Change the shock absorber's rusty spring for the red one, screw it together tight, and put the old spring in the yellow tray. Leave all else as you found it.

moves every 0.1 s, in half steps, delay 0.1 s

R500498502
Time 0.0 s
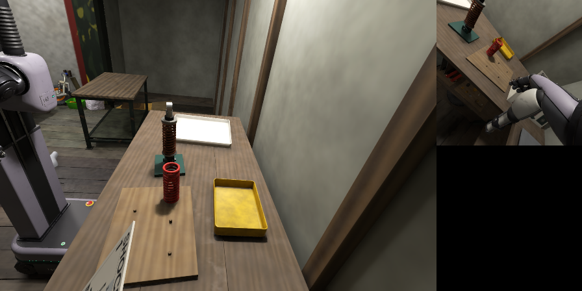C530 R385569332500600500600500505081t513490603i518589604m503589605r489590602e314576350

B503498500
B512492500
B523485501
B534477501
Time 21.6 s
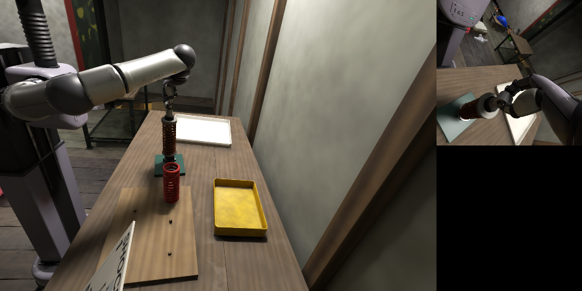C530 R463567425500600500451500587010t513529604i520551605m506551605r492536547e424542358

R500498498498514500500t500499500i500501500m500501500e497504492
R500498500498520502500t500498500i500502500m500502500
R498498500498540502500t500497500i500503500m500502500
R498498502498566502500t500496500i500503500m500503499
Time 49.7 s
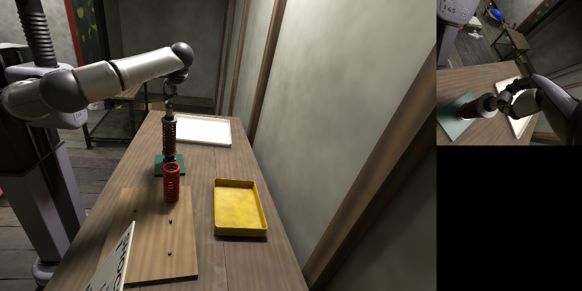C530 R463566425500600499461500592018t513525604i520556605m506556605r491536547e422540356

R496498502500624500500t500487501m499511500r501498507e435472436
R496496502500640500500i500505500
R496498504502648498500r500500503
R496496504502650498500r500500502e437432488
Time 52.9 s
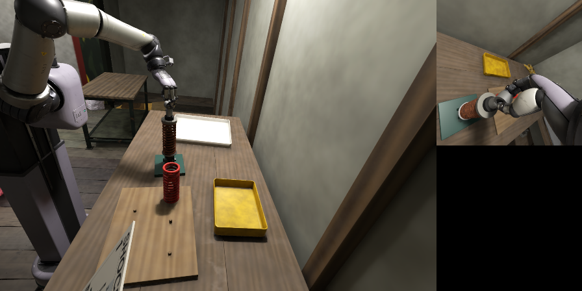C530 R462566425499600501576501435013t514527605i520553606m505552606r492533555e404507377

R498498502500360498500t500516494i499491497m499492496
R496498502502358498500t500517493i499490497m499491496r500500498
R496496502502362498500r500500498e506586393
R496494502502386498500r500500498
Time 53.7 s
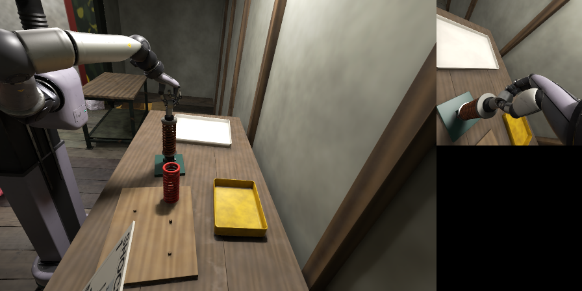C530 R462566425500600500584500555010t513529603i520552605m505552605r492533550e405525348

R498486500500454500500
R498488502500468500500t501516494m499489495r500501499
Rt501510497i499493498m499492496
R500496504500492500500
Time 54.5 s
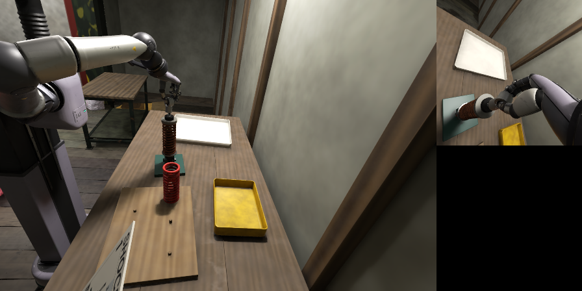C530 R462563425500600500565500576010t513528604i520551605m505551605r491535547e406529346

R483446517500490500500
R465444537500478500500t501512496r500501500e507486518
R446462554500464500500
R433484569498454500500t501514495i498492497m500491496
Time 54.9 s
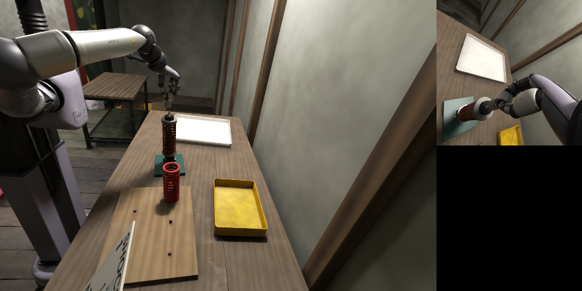C530 R461558427500600500561500579010t512528604i520551605m505551605r491535547e406527347

R427498573500448500500t502516494i498491497
R423508576500446500500t502517494m500490496
R425520576500446502500
R425542574500448502500i499490496
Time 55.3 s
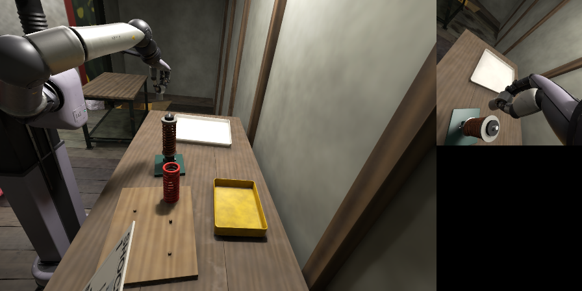C530 R450557437500600500539500592010t513529604i519551605m505551605r491536547e410526351

R429570571500450502500e540524529
R438600563500456500500
R450622554500464500500
R463636541500474500500
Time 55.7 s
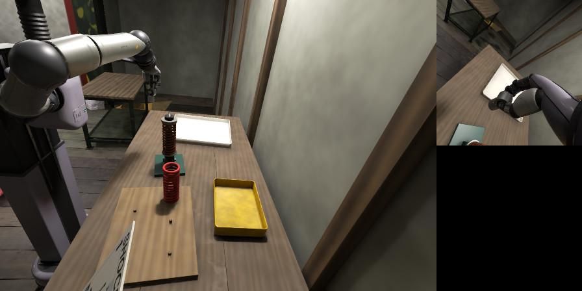C530 R439566448499600499513501599010t513529604i520551605m505551605r491536547e415529356

R472642530502482500500e537544517
R479646516
R484650507500494500500
R486652503e531546518
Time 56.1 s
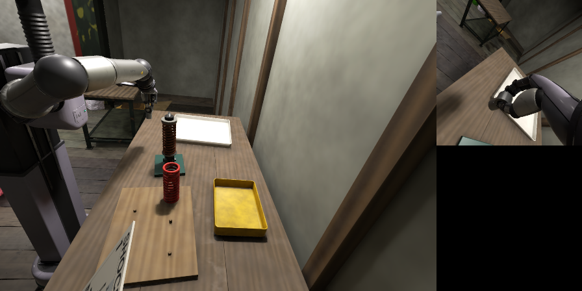C530 R435588454500600499501501600010t513529604i520551605m505551605r491536547e421535359

R488652501500498500500
R494642502
R498626502
R500600502
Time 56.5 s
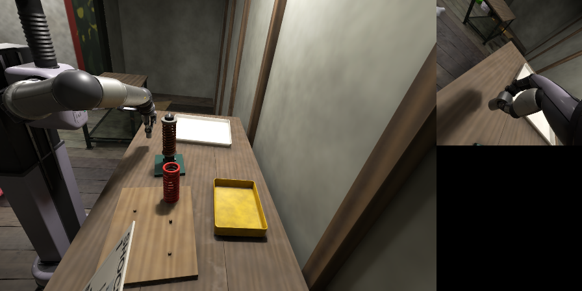C530 R434612454499600499499501600010t513529604i520551605m505551605r491536547e426542362

R500572502i498491497m499489495e517530519
R498542502
R498520502
hold
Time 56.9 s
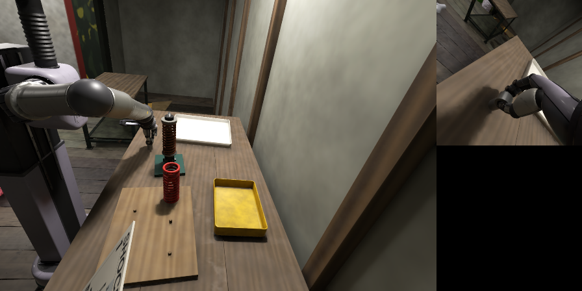C530 R434625454499600500499500600010t513529604i519551605m505551605r491536547e429547366

hold
hold
hold
Rt501508497i500495498m500495497
R498500500t500501500i500500501m500499500
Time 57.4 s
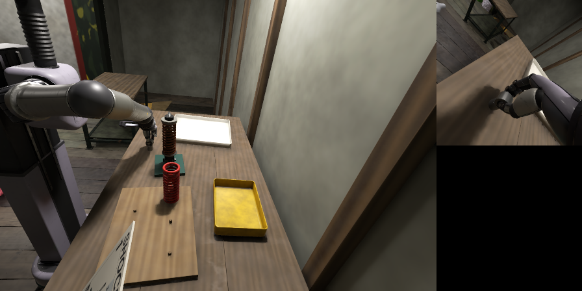C530 R434626454500600500499500600010t513529604i519551605m505551605r491536547e429547366

Rt500499500i500502500m500502500
R498490500t500498500i500503500m500503500
R498464498t500497500i500504500m500504500
R498428498t500492500i500508500m500508500r500499502
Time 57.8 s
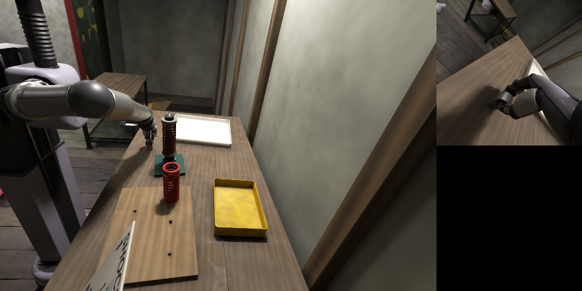C530 R434625454500600500499500600015t512526604i520554605m505554605r491536547e429547366

R498392498500506500500t500482500i500517499m500516500r500498505
R498368498500510500500t500475500i500522500m500522500r501498506e466446468
R500354498500514500500t500477500i500522500m500522500r501499505
R504348498500518500500i500513500r500500504
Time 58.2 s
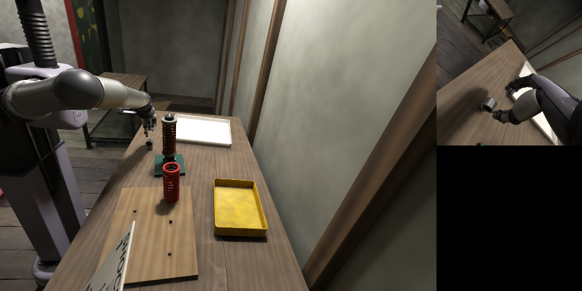C530 R434609454500600500503500600055t512506605i520574606m505573606r492534552e426541362

R511348491500520500500e458450471
R519352481500520500500t500498500
R534362466500522500500
R551374450500524500500
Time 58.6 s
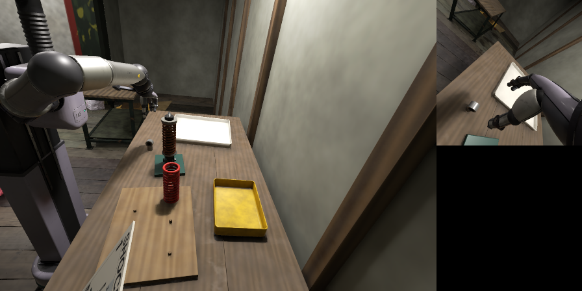C530 R436586452500600500513500599075t512496604i520582605m505583605r491534555e419532357

R568394435500524502500
R581416422500524502500e473506462
R592438411500522500500
R596458407498522500500
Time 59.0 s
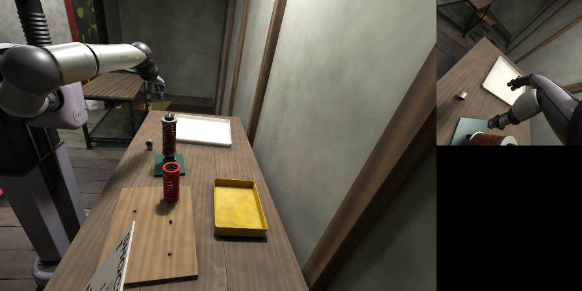C530 R446570441499600500526500597074t512496604i520582605m505583605r491534555e413530351

R588476412498518500500
R573488425498516500500
R549496450
hold
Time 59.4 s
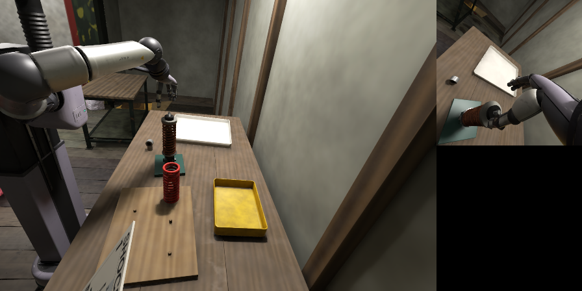C530 R460566428499600500535500594074t512496604i520582605m505583605r491534555e411533347

hold
hold
hold
hold
R498530502
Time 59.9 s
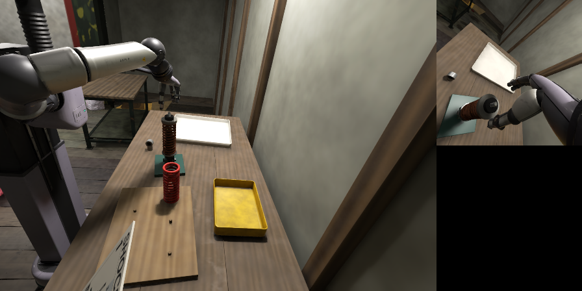C530 R462566425499600500537501593074t512496604i520582605m505583605r491534555e411534346

R500562502e505526490
R500584500
R502582500
R502558500
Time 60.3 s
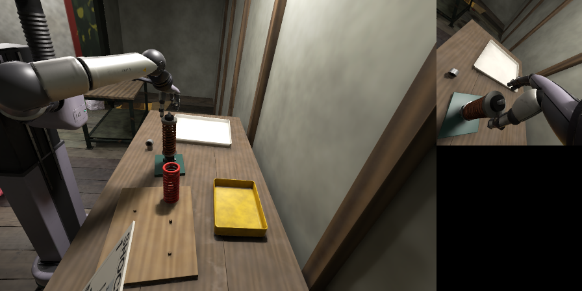C530 R462575425499600500537501593074t512496604i520582605m505583605r491534555e411536345

R500532502
hold
hold
hold
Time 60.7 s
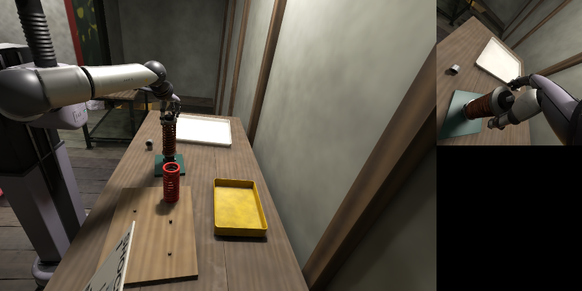C530 R462580425499600500537501593074t512496604i520582605m505583605r491534555e412539344

R498500502
Rt500505500i500496500m500496500
R498502502t500513500i500489500m500488500
R500502500i500489500
R500504500t500512500i500489500m500488500
Rt500502500i500489500m500488500
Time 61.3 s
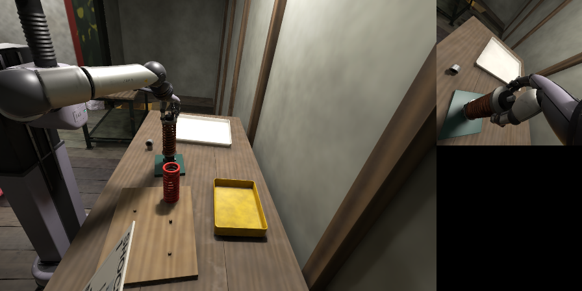C530 R462581425499600500537501593055t512505604i520573606m505574605r491534555e412539344

Rt500505500i500499500m500498500
R500500502t501516499i499496500m500495499r500500498
R498496500t502528496i499492499m500492497
R500488500t502529495i499489499m500489497r500500498
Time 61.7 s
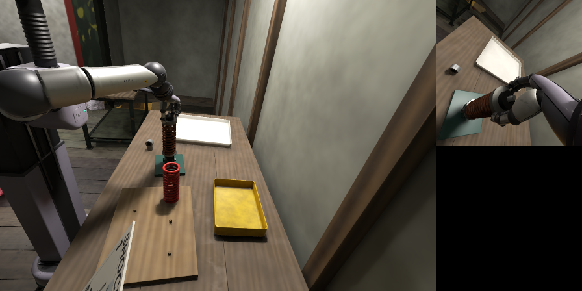C530 R463581425499600500537501593052t513506604i520571606m505570606r491534555e412539344

R500464502i499486499m500486497r500500498
R500438504t501526495i499485498r500500498
R498416502r500500498
R494410498500498500500r500500498e495478508
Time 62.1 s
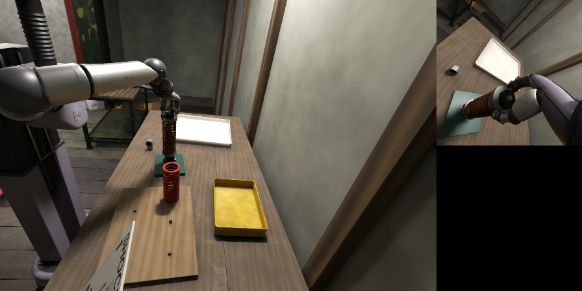C530 R463577425499600500537501593050t513509605i520571606m505571605r491534552e411538344

R473420488500488500500
R448438474500476500500t501527495i498487499r500501498
R423462459500466500500
R404484451500458500500
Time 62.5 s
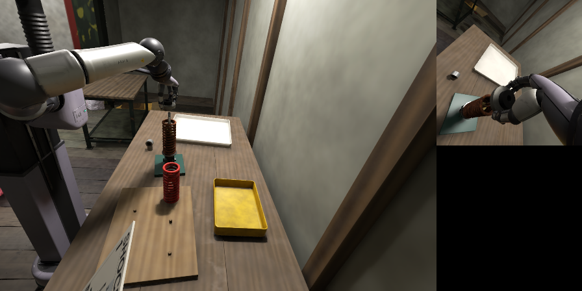C530 R460565423499600500532501595050t513508605i520571605m505571605r491534550e409535344

R398510447500454500500r500501498
R398536449500452500500
R411566456500458500500
R425594465500464500500
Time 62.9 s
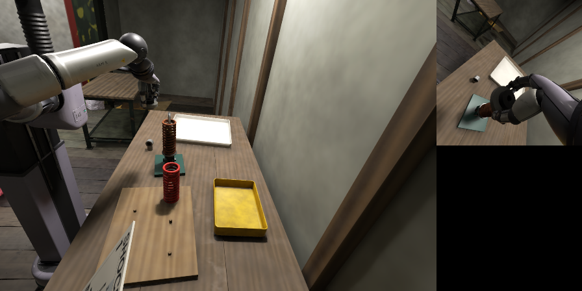C530 R445565415500600500510500600050t513508605i520571605m505571605r491536548e402540336

R444614476500474502500
R459628485498480502500
R473634490
R483636493500492500500
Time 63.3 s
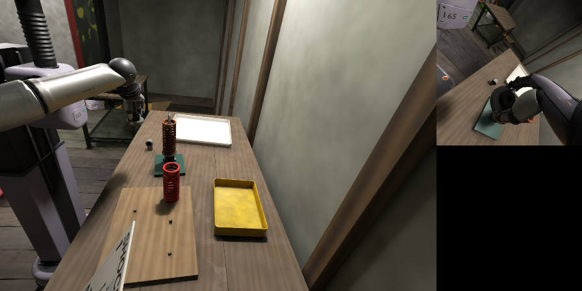C530 R435581410500600500493500600050t513508605i520571605m505571605r491536547e396549329

R490638497e495548490
R492638499500496500500
R494638498
R496636498
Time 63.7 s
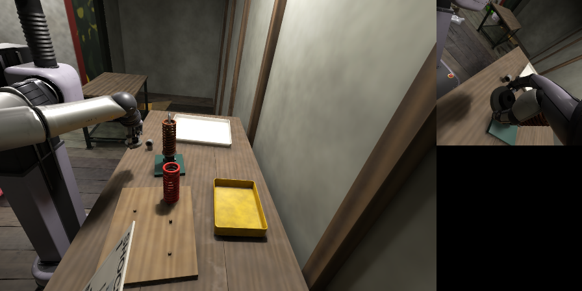C530 R434603409499600500490500599050t513508605i520571605m505571605r491536547e395556327

R496626498
R498612500
R498588500
R500564502
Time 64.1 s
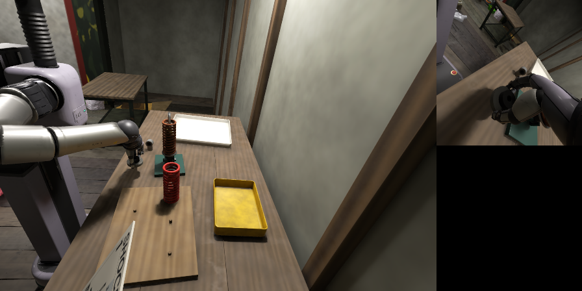C530 R433623409499600500489500599050t513508605i520571605m505571605r491536547e397560328

R500538502
hold
hold
hold
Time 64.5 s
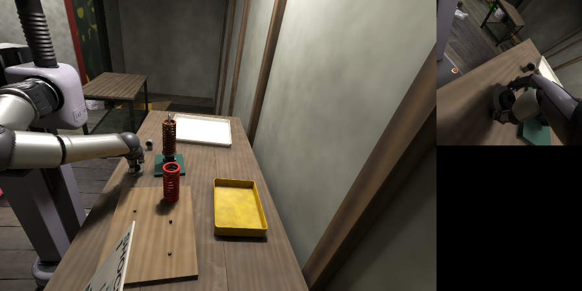C530 R433631409499600500489500599050t513508605i520571605m505571605r491536547e399562329

hold
Rt500514499i499493500m500493499
R500500502t499500500i500499500m500500501
R500498500t500499500i500501500m500501500
R500492500t500498500i500503500m500503500
R500464500t500497500i500504500m500504500
R500430500500502500500t500492500i500508500m500508500r500499502
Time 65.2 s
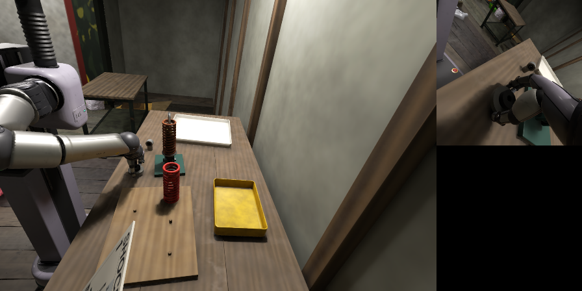C530 R433631409499600500489500599055t513506605i520573605m505574606r491536547e399562329

R500394502500506500500t500491500i500508500m500508500r500499504e471484486
R498372504500512500500t500494500i500505500m500505500r500498505
R498358502500516500500r500499505
R498354502500520500500r500499504
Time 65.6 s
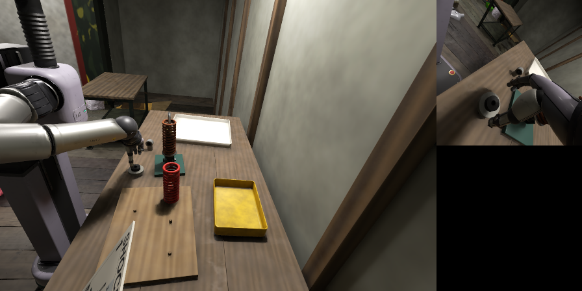C530 R433615409500600500493500600072t512497605i520581606m505581606r491534552e396560327

R502352504500522500500
R509352507500524500500
R523354516500526500500r500500501
R540358525500526502500
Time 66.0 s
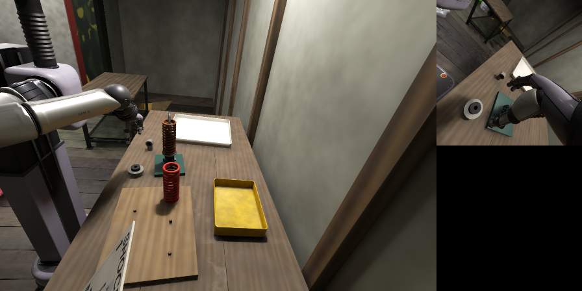C530 R434592409500600500505500600072t512497605i520581606m505581606r491534555e392555326

R561372538500530502500e549436539
R580388548500532500500
R598412559500532500500
R611436564500532500500
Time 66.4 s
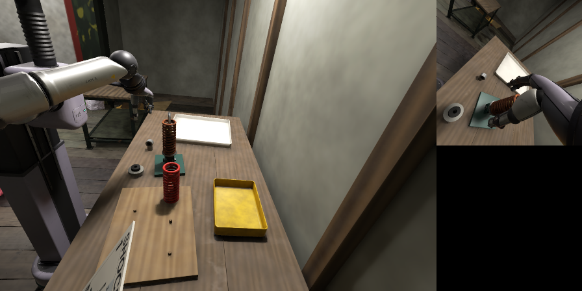C530 R444572414499600500521501598072t512497605i520581606m505581606r491534555e398545331

R609462562500528500500
R596482553500522498500
R565496537500514498500
hold
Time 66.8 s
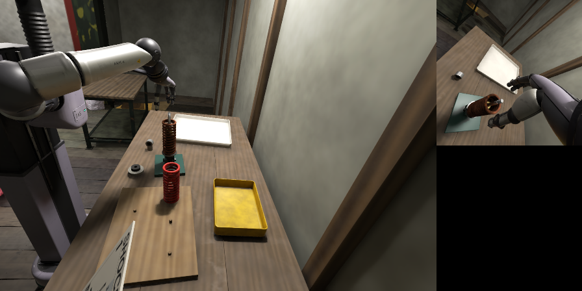C530 R460566423498600500534501594072t512497605i520581606m505581606r491534555e409536343

hold
R502500504
hold
hold
R500524504e502514496
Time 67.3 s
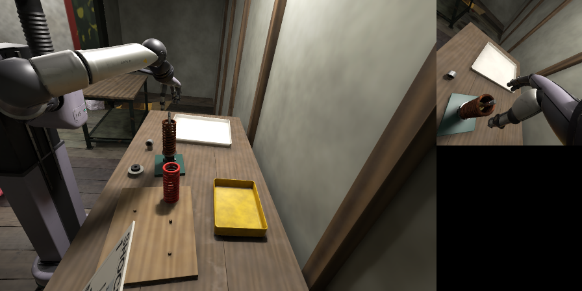C530 R463566425499600500536501593072t512497605i520581606m505581606r491534555e411535346

R498550504
R498576504
R498588506
R496586504
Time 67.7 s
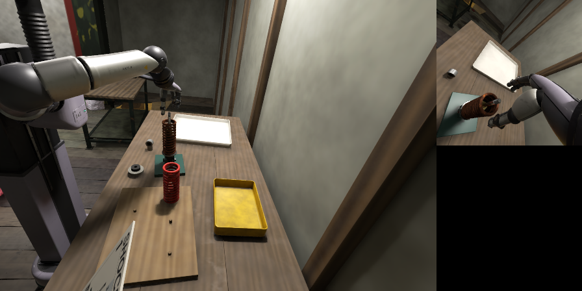C530 R463572425499600500536501593072t512497605i520581606m505581606r491534555e412537345

R496574502
R494548502
R496526502
hold
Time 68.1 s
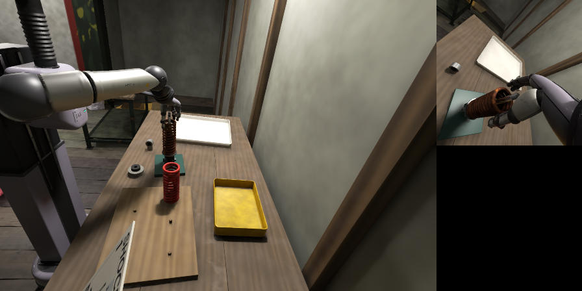C530 R463584425499600500536501593072t512497605i520581606m505581606r491534555e412541344

hold
hold
hold
R498500502t500503500i500497500m500497500
R498502502t500511500i500489500m500489500
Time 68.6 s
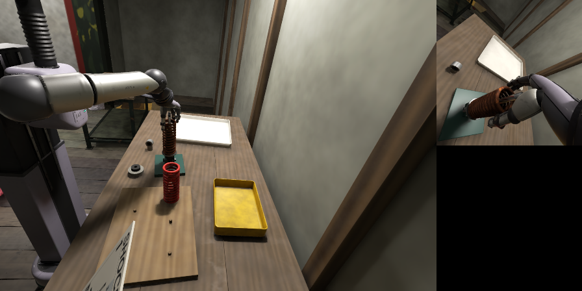C530 R463586425499600500536500593072t512497605i520581606m505581606r491534555e412541343

R498504502i500489500
R498506500t500510500i500489500m500489500
R498502500t500509500i500489500m501488500
R498498502t500498500m501487499e502508498
